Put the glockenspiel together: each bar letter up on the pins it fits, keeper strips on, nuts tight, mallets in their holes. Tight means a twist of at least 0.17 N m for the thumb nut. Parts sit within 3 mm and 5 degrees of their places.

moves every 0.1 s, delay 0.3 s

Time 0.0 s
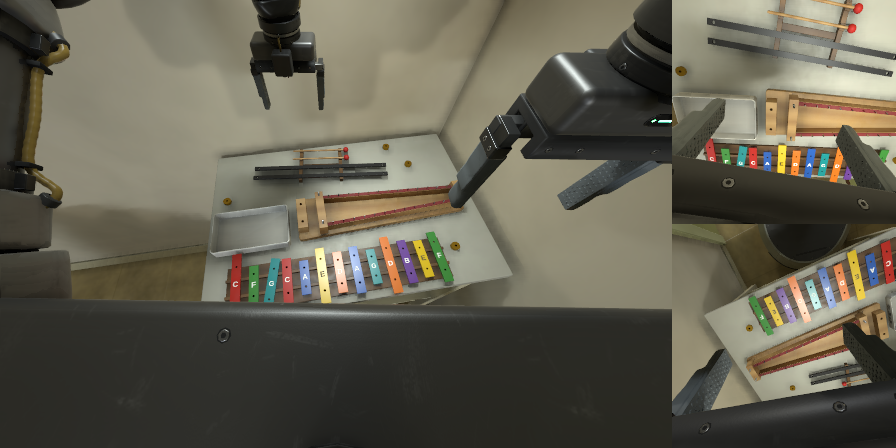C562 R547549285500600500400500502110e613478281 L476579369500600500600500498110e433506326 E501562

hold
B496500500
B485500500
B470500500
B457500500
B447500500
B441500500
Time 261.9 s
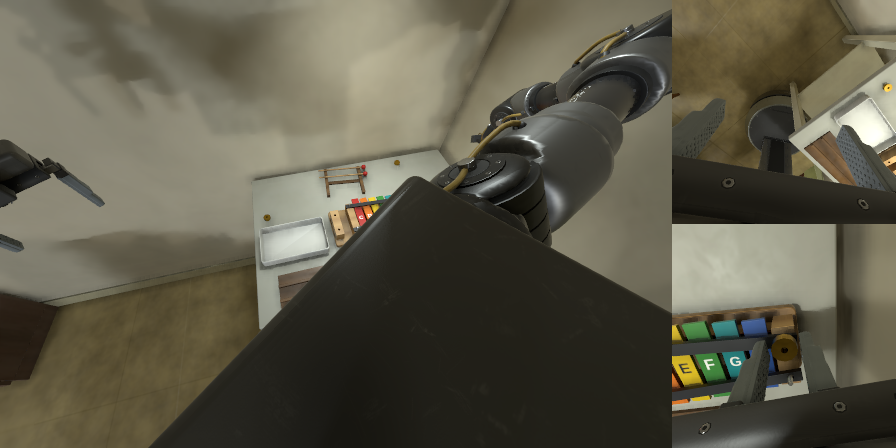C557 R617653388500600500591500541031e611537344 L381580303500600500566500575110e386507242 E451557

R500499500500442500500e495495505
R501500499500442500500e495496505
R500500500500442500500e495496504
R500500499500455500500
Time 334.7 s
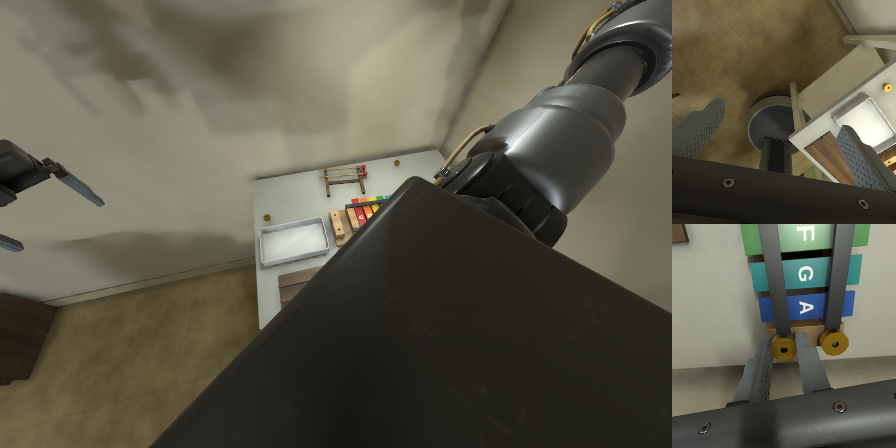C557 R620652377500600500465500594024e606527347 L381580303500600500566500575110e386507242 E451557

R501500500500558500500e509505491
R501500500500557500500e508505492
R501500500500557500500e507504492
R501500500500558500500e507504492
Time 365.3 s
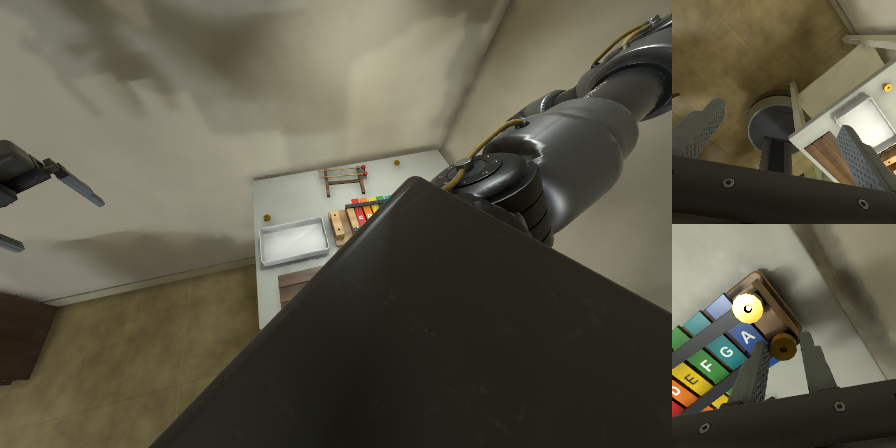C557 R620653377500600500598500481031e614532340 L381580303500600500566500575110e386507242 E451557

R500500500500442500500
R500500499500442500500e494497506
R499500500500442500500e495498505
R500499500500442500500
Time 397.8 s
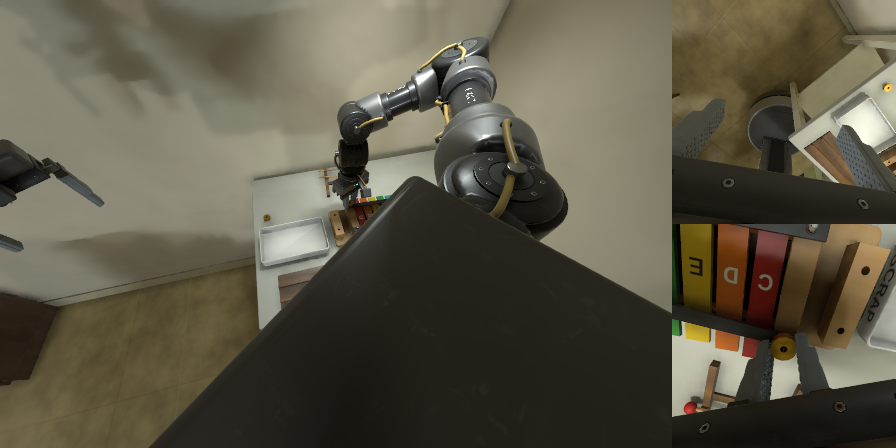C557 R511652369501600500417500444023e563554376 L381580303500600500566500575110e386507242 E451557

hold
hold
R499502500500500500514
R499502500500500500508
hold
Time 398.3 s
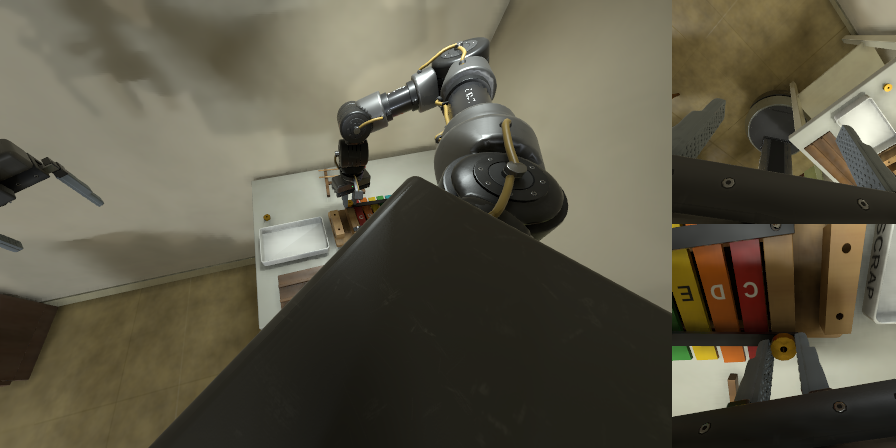C557 R511652369501600500408501460023e563554376 L381580303500600500566500575110e386507242 E451557

R500501500
hold
R500499499
R500499498500488501500
R500499499500466500500
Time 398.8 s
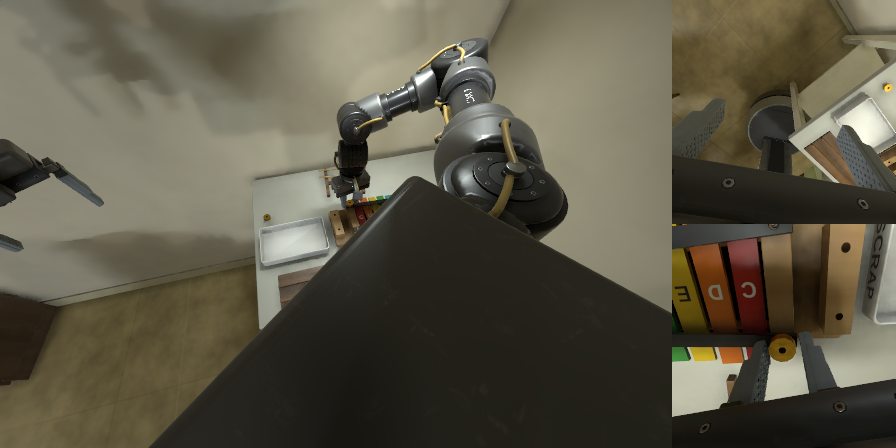C557 R511653369501600500408501460031e563554376 L381580303500600500566500575110e387507242 E451557

R500500500500450500500
R500500500499444500500
R500500500499443500500e499495501
R500500500500444500500
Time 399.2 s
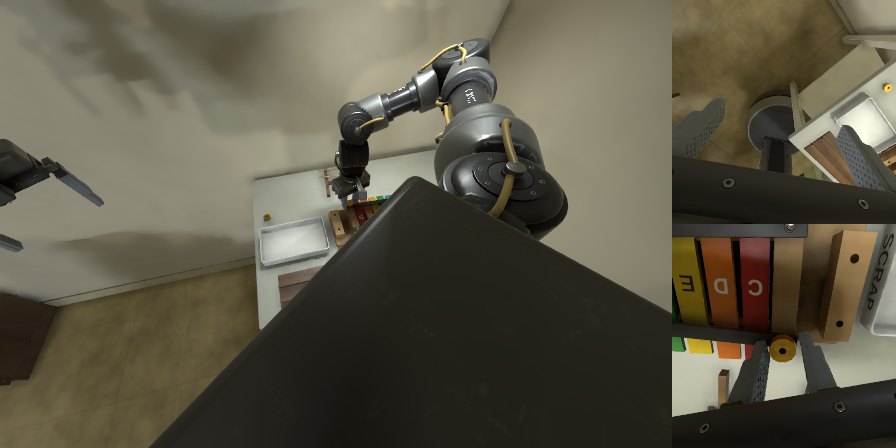C557 R511653369501600500418501442031e563554376 L381580303500600500566500575110e386507242 E451557

R499500500500444500500
R500500499500444500500
R500500500500443500500
R501500500500443500500e499497500
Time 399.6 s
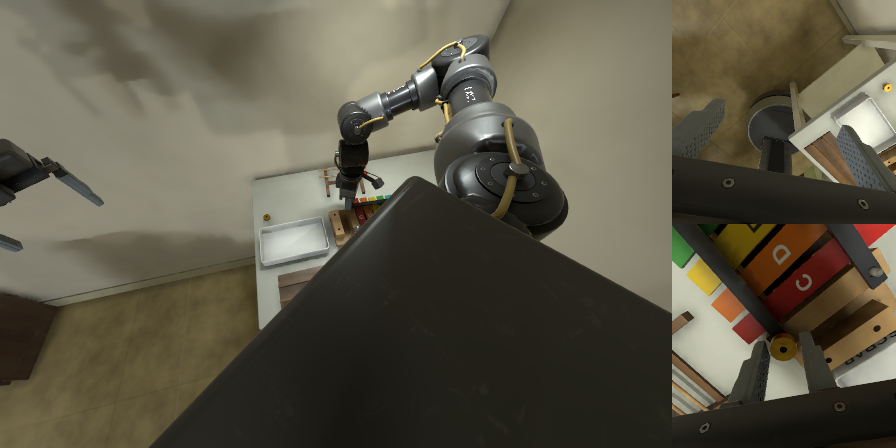C557 R511653369500600500485500401031e563553376 L381580303500600500566500575110e386507242 E451557

R501499500500444500500e498494501
R500499500500444500500
R500500499500444500500
R500499499499443500500
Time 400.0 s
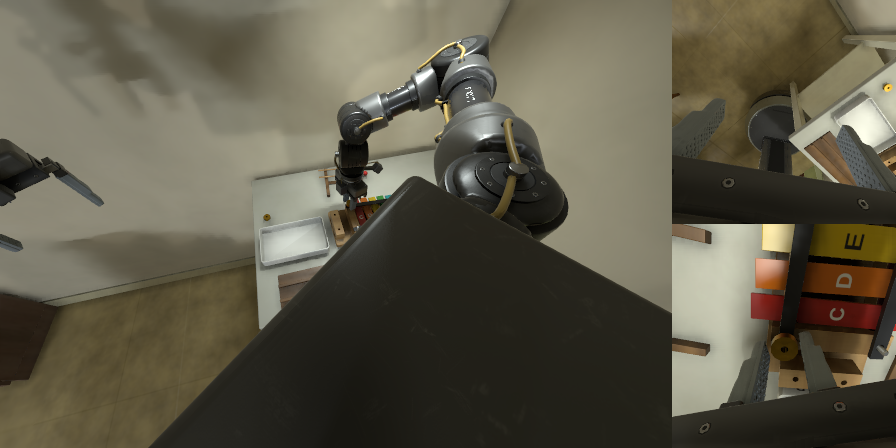C557 R511653369501600500561500421031e562553376 L381580303500600500566500575110e386507242 E451557

R501500500499443500500
R500500500500444500500e498497500
R500500500500444500500e497495501
R499500500500444500500
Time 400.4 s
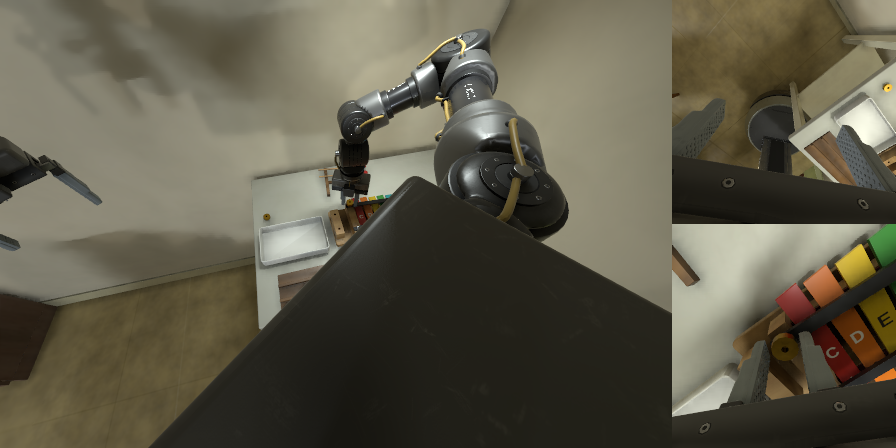C557 R511652369501600500599499489031e562551377 L381579303500600500566500575110e387506242 E451557

R500500500500443500500
R499499499500443500500
R500500499499443500500e499497501
R500500500499443500500e499495501
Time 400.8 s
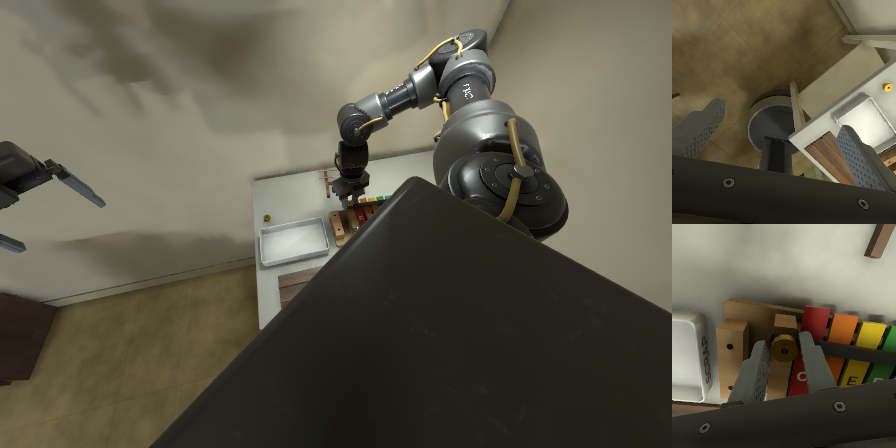C557 R511653369501600500583499556031e561552377 L381581303500600500566500575110e386508242 E451557

R500499501499444500500e499496500
R500499500500443500500e500498500
R500500499500443500500e499499500
R500501499500443500500e501501500
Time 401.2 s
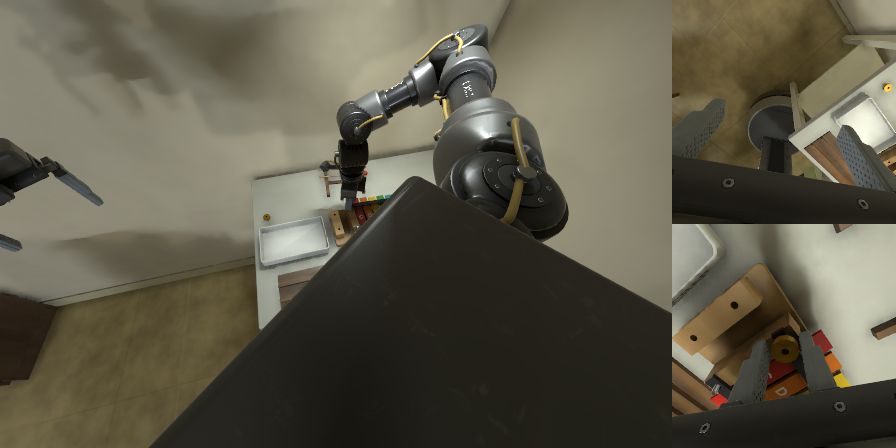C557 R511652369501600500507500600031e561550377 L381579303500600500566500575110e386507242 E451557

R500500500499444500500e502504499
R501500500499444500500e503504499
R500500500500456500500e501500500
R500500500500477500500
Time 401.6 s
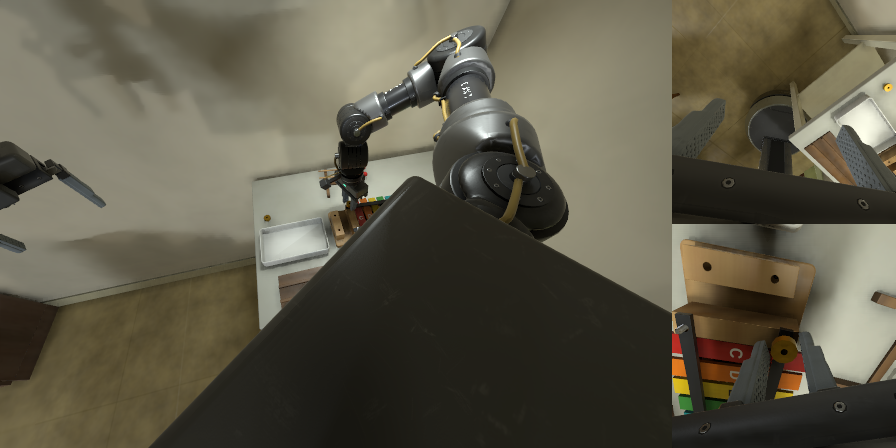C557 R511654369501600500432500574031e560551377 L381581303500600500566500575110e386507242 E451557

hold
hold
R500500500500500500500
hold
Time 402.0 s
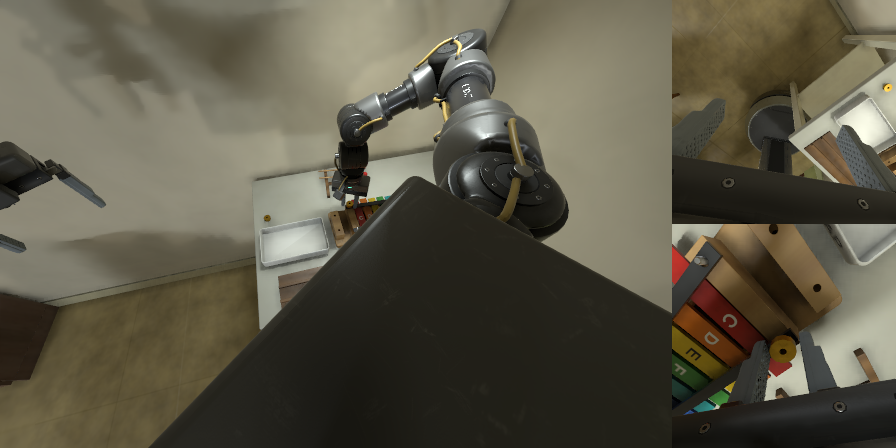C557 R511654369501600500403501522031e561552377 L381581303500600500566500575110e386508242 E451557

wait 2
R501499500500500500495
hold
R501500500500500500495
R500500500500500500504
R500500500500500500504
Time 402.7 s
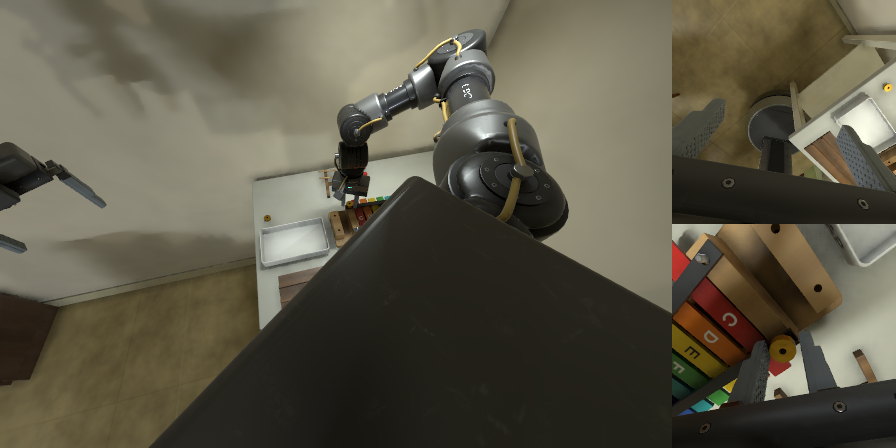C557 R511654369501600500402501522031e561552377 L381581303500600500566500575110e386508242 E451557

hold
R500500500500504500504
R500499499500523500500
R500499499500543500500
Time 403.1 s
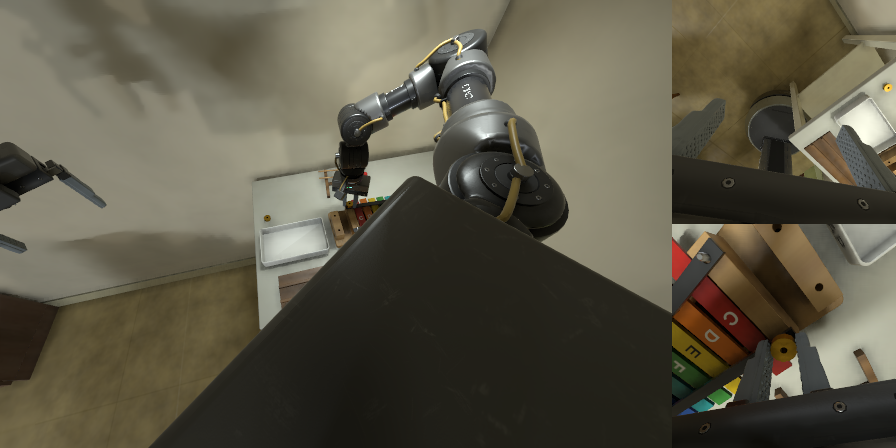C557 R511654369501600500402501522024e561552377 L381581303500600500566500575110e386508242 E451557

R500500499500554500500
R500500499501556500500e500502500
R500500499501556500504
R499499499500557500500
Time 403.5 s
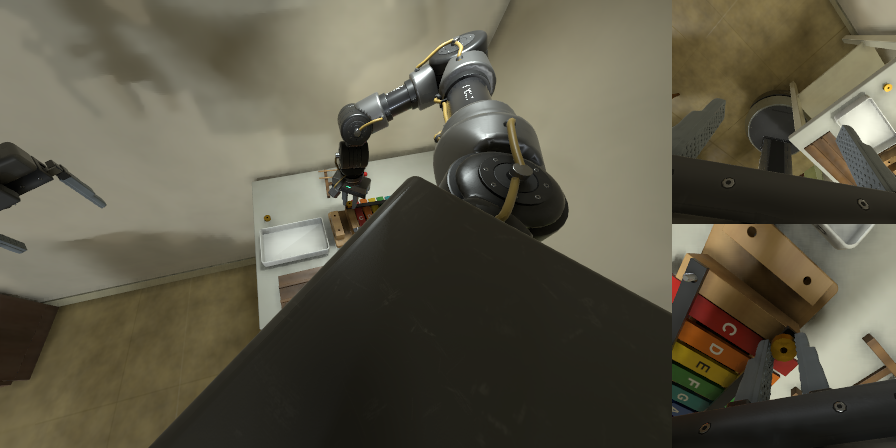C557 R511654369501600500414501550023e562552376 L381581303500600500566500575110e386508242 E451557

R499499499500556500500e501500500
R500499499501556500500e500499500
R500499500501556500500
R500499500501556500500
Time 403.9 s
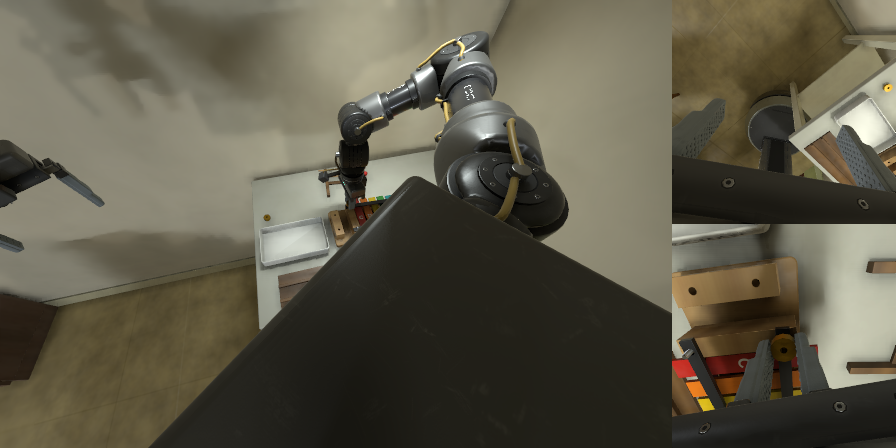C557 R511653369501600500476501597023e562552376 L381580303500600500566500575110e386507242 E451557

R500499500501557500500
R500499500501557500500
R500499500500557500500e499500500
R500499500500557500500e499498500
